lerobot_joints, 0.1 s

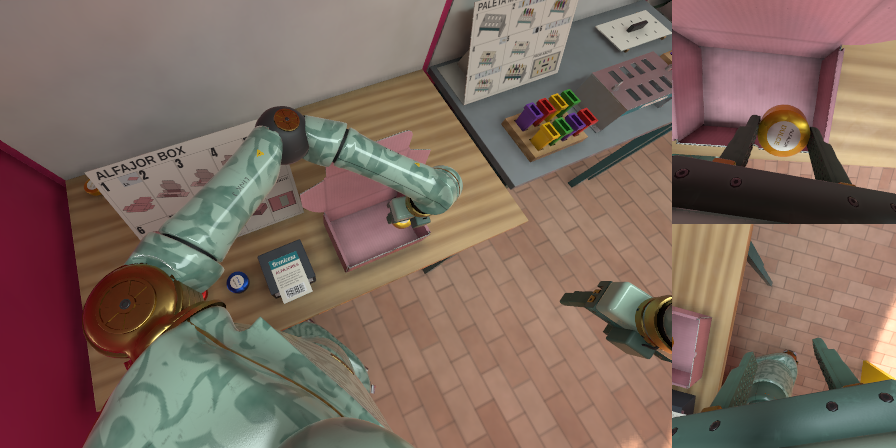R joints 84 52 -57 114 135 -139 110, 462 -258 1141, 21 0 -98, 0 -100 0, 66. L joints 93 17 -104 85 110 -97 154, 508 88 944, 9 14 -99, 81 -59 -1, 55. Torso joints 369. Base. Camera 163 53 1636, 30 20 -93, 62 -78 3
{"right_j1.pos": 84.4, "right_j2.pos": 51.9, "right_j3.pos": -57.3, "right_j4.pos": 114.0, "right_j5.pos": 135.4, "right_j6.pos": -138.8, "right_j7.pos": 109.7, "right_grip.pos": 60, "left_j1.pos": 92.5, "left_j2.pos": 17.1, "left_j3.pos": -104.0, "left_j4.pos": 85.2, "left_j5.pos": 109.8, "left_j6.pos": -96.9, "left_j7.pos": 153.9, "left_grip.pos": 50, "t1.pos": 368.7, "forward.pos": 0.0, "left.pos": 0.0, "turn_left.pos": 0.0}

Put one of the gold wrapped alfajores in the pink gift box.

{"right_j1.pos": 84.4, "right_j2.pos": 51.9, "right_j3.pos": -57.3, "right_j4.pos": 114.1, "right_j5.pos": 135.4, "right_j6.pos": -138.7, "right_j7.pos": 109.7, "right_grip.pos": 60, "left_j1.pos": 89.7, "left_j2.pos": 16.5, "left_j3.pos": -104.5, "left_j4.pos": 83.4, "left_j5.pos": 105.9, "left_j6.pos": -94.3, "left_j7.pos": 153.0, "left_grip.pos": 46, "t1.pos": 368.8, "forward.pos": -0.1, "left.pos": 0.3, "turn_left.pos": 0.0}
